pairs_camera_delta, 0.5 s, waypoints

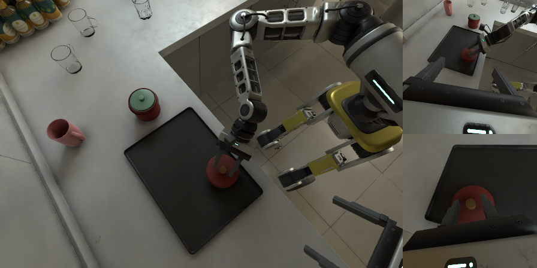R 73 112 642, -35 84 42, -88 -45 17, 48. L 245 181 386, -64 -30 71, 67 -67 32, 110. Camera 1505, -1 -35 -94

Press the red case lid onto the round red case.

R: position x=+0 y=+2 z=+6 grip=-35
